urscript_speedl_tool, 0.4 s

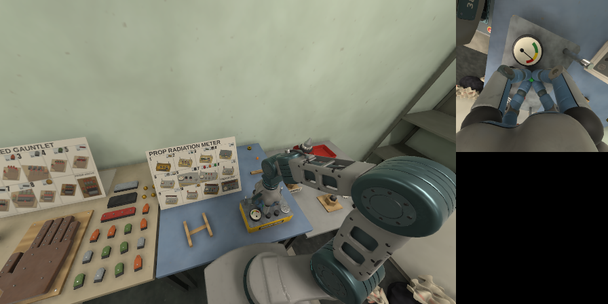R 157 634 338, 0 100 0, 12 0 99, 8, tips 0 -14 157, 13 0 157, 0 14 156, -14 0 157. Base. Camera 724, 0 68 74, 100 0 0

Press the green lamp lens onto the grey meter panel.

speedl(in_tool([-0.001, -0.001, -0.005, 0.00, 0.00, 0.00]), a=5)
rq_move(255)
set_thumb([0.000, 0.002, -0.001])
set_index([-0.002, -0.003, 0.000])
set_middle([-0.003, -0.003, -0.001])
set_ring([0.005, -0.003, -0.002])
set_base([0.000, 0.000, 0.000])
